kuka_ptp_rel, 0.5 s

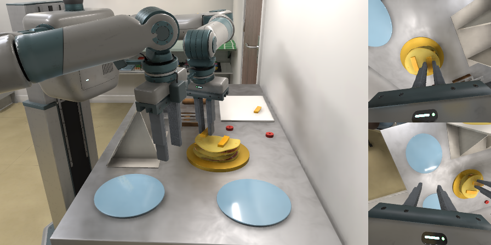R joints 99 53 -87 101 -79 94 -131, 600 -314 149, 0 11 -99, 0 99 11, 50. L joints 95 1 -92 82 -86 99 -9, 584 -73 87, 0 18 -98, -100 0 0, 18. Torso joints 655. Camera 913 -831 478, -43 81 -41, 89 46 -2

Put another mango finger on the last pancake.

L: PTP_REL {A1 -0.81, A2 -0.07, A3 -0.60, A4 0.02, A5 -0.72, A6 -0.70, A7 0.10}
L: GRIP(13.3)
